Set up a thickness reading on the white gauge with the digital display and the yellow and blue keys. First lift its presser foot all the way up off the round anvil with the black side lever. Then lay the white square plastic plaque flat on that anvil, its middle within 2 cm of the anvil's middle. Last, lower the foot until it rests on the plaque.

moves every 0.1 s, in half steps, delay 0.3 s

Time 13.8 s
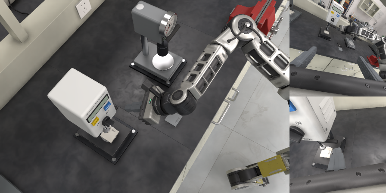C562 R466700345418554515518500598000e560667390 L550672251438528573567471568110e584723181

R465518501
R485530499
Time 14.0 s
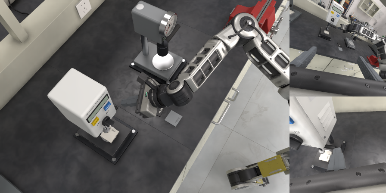C562 R461700346418555514516500599000e558668388 L550673251438528573567471568110e584723181

R496536501
R500540500e496510501
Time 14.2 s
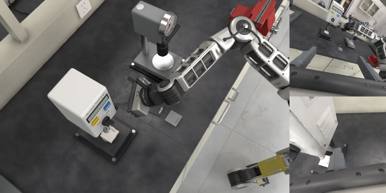C562 R456701347418555514517500599000e556668386 L550673251438528573567471568110e584723181

R500538500e498506500
R500532500
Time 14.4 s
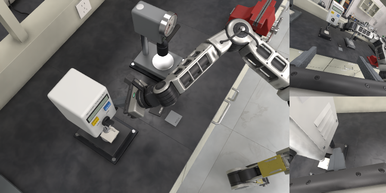C562 R455704347418555514517500599000e555670386 L550673251437528573567471568110e584723181

R500520500
hold
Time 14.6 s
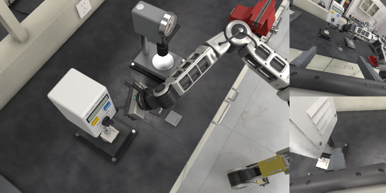C562 R455709347417555514517500599000e555670386 L550673251438528573567471568110e584723181

hold
R506492499
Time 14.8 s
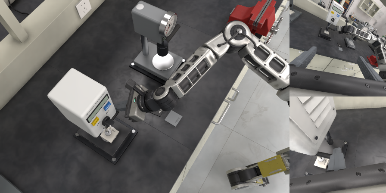C562 R455711347417554514516500599000e554671386 L550673251438528573567471568110e584723181

R516480497
R539472492500500500500
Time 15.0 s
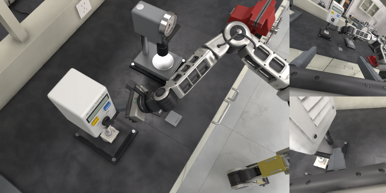C562 R455711347417554514517500599000e554671386 L550673251437528573567471568110e584723181

R561472490
R577478489
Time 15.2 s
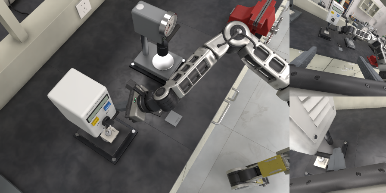C562 R456709347417555514517500599000e555671387 L550673251438528573567471568110e584723181

R585480485500500500540e534492530
R587478485500500500540e534490526
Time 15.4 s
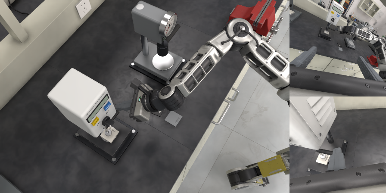C562 R463706345417554514517500599000e558670389 L550673251438528573567471568110e584723181

R583480486500500500540e531494522
R566486491500500498540
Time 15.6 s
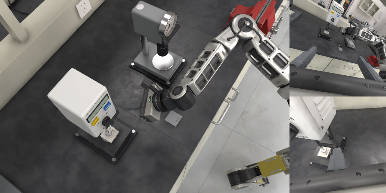C562 R472704344417554514516500599009e562669393 L550673251438528573567471568110e584723181

R546490493500500498540
R524494495500500500532
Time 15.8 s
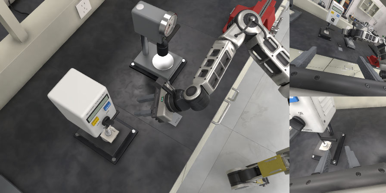C562 R483701342417554513516500599064e565669396 L550673251438528573567471568110e584723181

hold
hold
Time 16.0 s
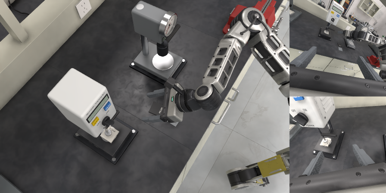C562 R486701342417554513516500599089e567669397 L550673251438528573567471568110e584723181

hold
hold
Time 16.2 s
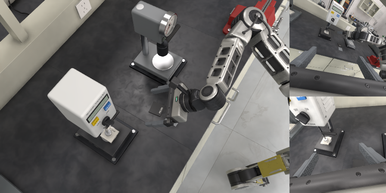C562 R487700341417554513516500599110e568669397 L550673251438528573567471568110e584723181

hold
hold
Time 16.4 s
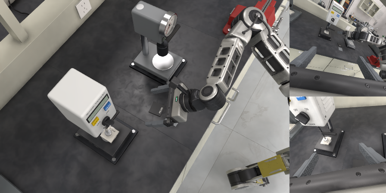C562 R487700341417554513516500599110e568669397 L550673251438528573567471568110e584723181

hold
hold
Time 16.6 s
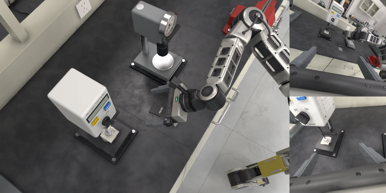C562 R487700341417554513516500599110e568669397 L550673251438528573567471568110e584723181

hold
hold
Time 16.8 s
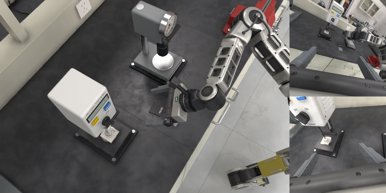C562 R487700341417554513516500599110e568669397 L550673251438528573567471568110e584723181

hold
hold
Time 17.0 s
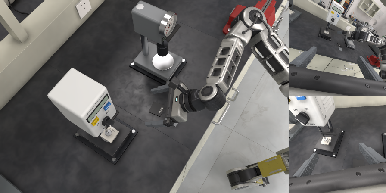C562 R487700341417554513516500599110e568669397 L550673251438528573567471568110e584723181

done
